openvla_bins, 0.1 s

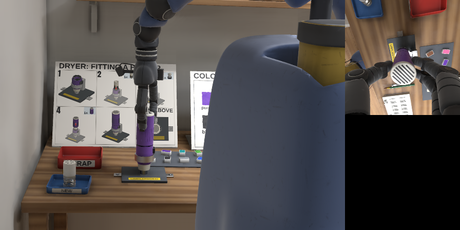R -79 17 1641, -3 97 24, 13 -24 96, 39, tips 0 -32 176, 15 29 177, -15 31 178. Camera 584, 4 -97 -24

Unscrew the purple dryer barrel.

128 128 128 129 112 124 43 128 122 129 128 132 129 128 133 129
